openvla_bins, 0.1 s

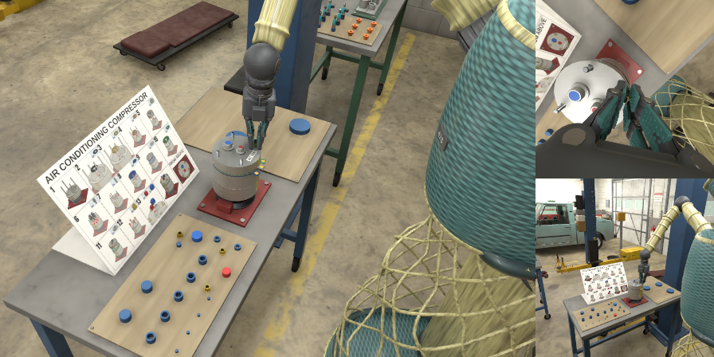R -32 -105 1261, -8 72 69, 100 5 7, 8. Camera 991, 7 -72 -69

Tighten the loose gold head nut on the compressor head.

128 128 128 128 128 128 0
